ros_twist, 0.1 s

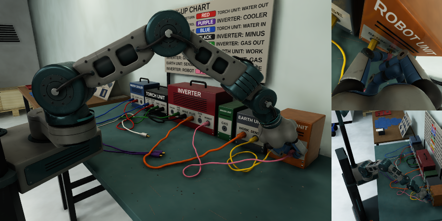R 455 -625 60, 55 -34 -76, -52 -86 1, 12, tips 0 -10 155, -12 0 129, 0 21 158, 23 0 97. Base. Camera -284 -629 391, 81 52 -28, 53 -84 -2

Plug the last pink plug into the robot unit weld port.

twist: {linear: {x: 0.000, y: 0.000, z: 0.000}, angular: {x: 0.00, y: 0.00, z: 0.00}}
gripper: {position: 0.000}
thumb: {thumb_x: 0.000, thumb_y: 0.000, thumb_z: 0.000}
index: {index_x: 0.000, index_y: 0.000, index_z: 0.000}
middle: {middle_x: 0.000, middle_y: 0.000, middle_z: 0.000}
ring: {ring_x: 0.000, ring_y: 0.000, ring_z: 0.000}
cmd_vel: {linear: {x: 0.000, y: 0.000}, angular: {z: 0.00}}
